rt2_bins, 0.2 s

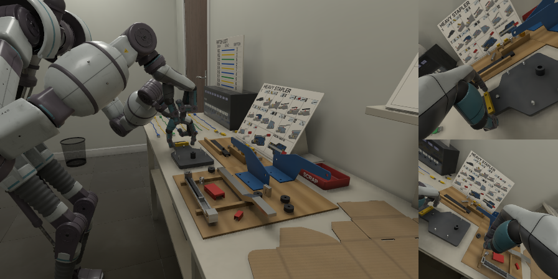R 558 -331 204, 0 0 -100, 98 22 0, 0, tips 20 49 154, 25 65 155, 9 54 92. L 572 -47 32, 0 0 -100, -97 -22 0, 49, tips 21 -10 153, 21 -105 155, 9 -54 93. Camera 534 -1143 385, 14 95 -30, 99 -14 0

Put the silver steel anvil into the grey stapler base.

0 130 126 127 128 126 132 255 128 128 128 127 129 128 128 128 128 128 128 131 128 128 128 150 128 128 128 128 128 128 128 128 128
